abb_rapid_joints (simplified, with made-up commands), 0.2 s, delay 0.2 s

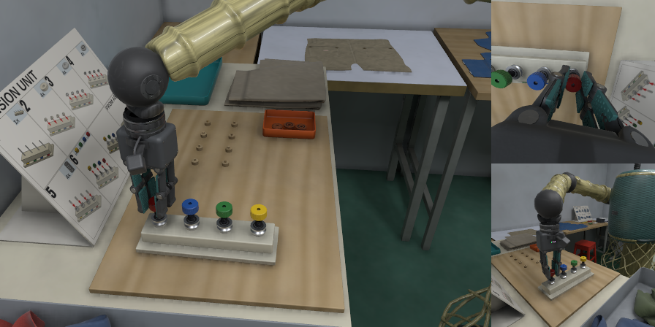R joints 99 -15 67 55 -67 -75 149, 791 354 906, 0 0 -100, 99 10 0, 23. Torso joints 631. Base. Camera 374 843 1426, 36 -73 -58, -90 -44 0
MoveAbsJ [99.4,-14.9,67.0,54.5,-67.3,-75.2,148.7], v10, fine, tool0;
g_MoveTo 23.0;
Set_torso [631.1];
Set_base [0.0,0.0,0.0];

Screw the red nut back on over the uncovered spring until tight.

MoveAbsJ [99.2,-15.1,67.2,54.3,-67.5,-75.4,140.6], v10, fine, tool0;
g_MoveTo 36.1;
Set_base [0.2,0.0,0.0];
